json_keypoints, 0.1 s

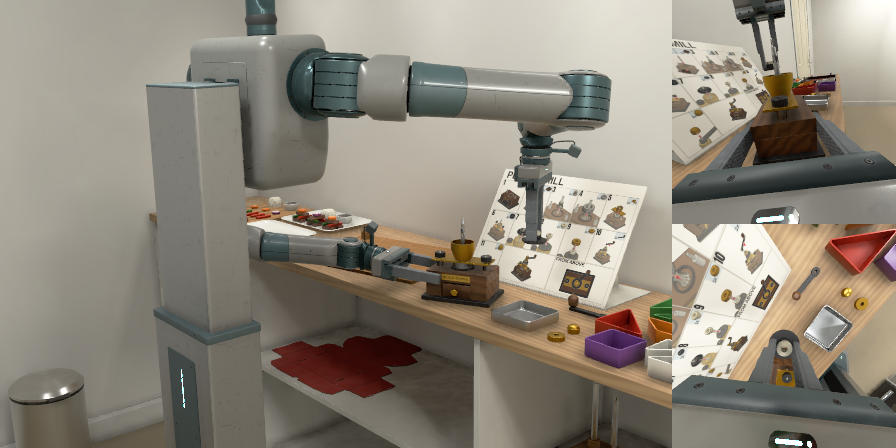R 600 -263 167, -1 0 -100, -91 -41 1, 29. L 492 -79 58, 40 -91 -9, -92 -40 0, 100. Base. Camera -842 -1400 607, 59 78 -22, 79 -61 -3
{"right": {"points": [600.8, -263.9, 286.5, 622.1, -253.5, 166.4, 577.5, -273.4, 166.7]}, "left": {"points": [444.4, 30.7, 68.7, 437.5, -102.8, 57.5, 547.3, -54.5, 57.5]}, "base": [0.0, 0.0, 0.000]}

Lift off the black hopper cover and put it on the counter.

{"right": {"points": [609.4, -276.6, 238.1, 623.8, -270.0, 118.1, 594.7, -283.0, 118.1]}, "left": {"points": [444.6, 30.3, 68.9, 442.9, -101.2, 57.9, 543.3, -56.6, 58.1]}, "base": [-0.1, 0.0, 0.000]}
